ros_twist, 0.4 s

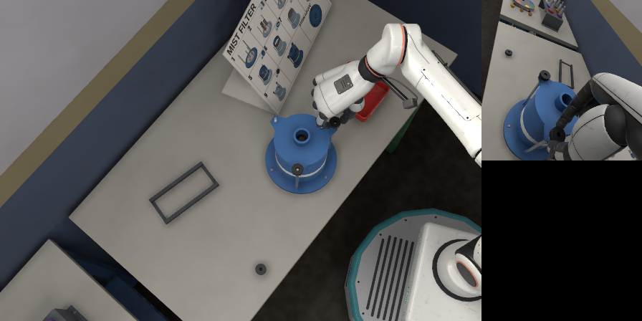R 503 -225 1069, -1 0 -100, 82 57 0, 12, tips 22 43 176, 22 87 178, 10 64 89, -15 60 79, -31 60 72. Camera 474 298 2308, 18 -27 -95, -95 -29 -9

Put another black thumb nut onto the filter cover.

twist: {linear: {x: 0.002, y: 0.001, z: -0.002}, angular: {x: 0.00, y: 0.00, z: 0.00}}
gripper: {position: 0.000}
thumb: {thumb_x: 0.000, thumb_y: 0.000, thumb_z: 0.000}
index: {index_x: 0.000, index_y: 0.000, index_z: 0.000}
middle: {middle_x: 0.000, middle_y: 0.000, middle_z: 0.000}
ring: {ring_x: 0.000, ring_y: 0.000, ring_z: 0.000}
little: {little_x: 0.000, little_y: 0.000, little_z: 0.000}
